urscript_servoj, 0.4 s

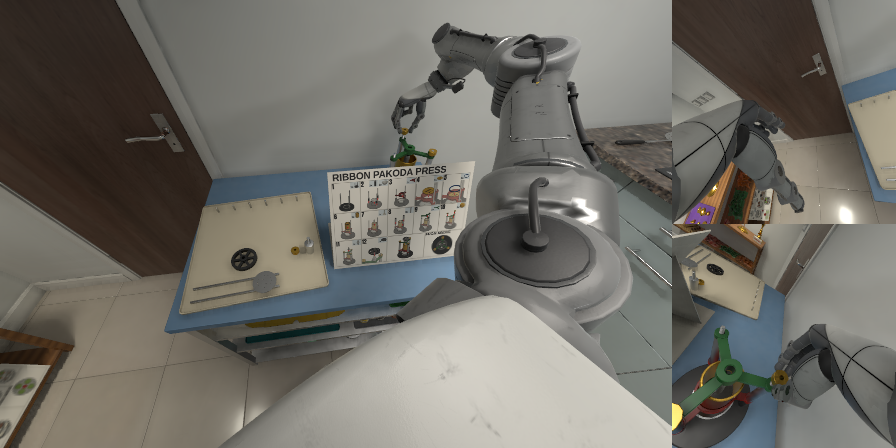R joints 75 82 -86 42 145 -76 -77, 606 -688 241, -1 1 -100, 69 72 0, 20, tips 15 31 134, 26 67 135, 7 68 135, -12 46 60. L joints 62 69 -19 124 75 -106 57, 583 313 465, 0 0 -100, -100 0 0, 104, tips 9 10 133, 25 -112 135, 7 -113 135, -11 -113 131. Torso joints 748. Base. Head -35 50. Camera 119 -45 641, 52 -36 -77, -57 -82 0
servoj([1.3026, 1.4242, -1.5020, 0.7372, 2.5354, -1.3185, -1.3459]) # right
rq_move(206) # right
set_thumb([0.015, 0.031, 0.134]) # right
set_index([0.026, 0.067, 0.135]) # right
set_middle([0.007, 0.068, 0.135]) # right
set_ring([-0.012, 0.046, 0.060]) # right
servoj([1.0792, 1.2119, -0.3295, 2.1693, 1.3129, -1.8531, 0.9933]) # left
rq_move(0) # left
set_thumb([0.009, 0.010, 0.133]) # left
set_index([0.025, -0.112, 0.135]) # left
set_middle([0.007, -0.113, 0.135]) # left
set_ring([-0.011, -0.113, 0.131]) # left
set_torso([0.748])
set_base([0.000, 0.000, 0.0000])
set_head([-0.6108, 0.8795])

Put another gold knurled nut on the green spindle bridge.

servoj([1.2584, 1.4225, -1.4350, 0.7528, 2.4910, -1.3110, -1.3310]) # right
rq_move(242) # right
set_thumb([0.016, 0.042, 0.131]) # right
set_index([0.024, 0.062, 0.134]) # right
set_middle([0.007, 0.061, 0.132]) # right
set_base([0.000, 0.000, 0.0001])
set_head([-0.6095, 0.8790])
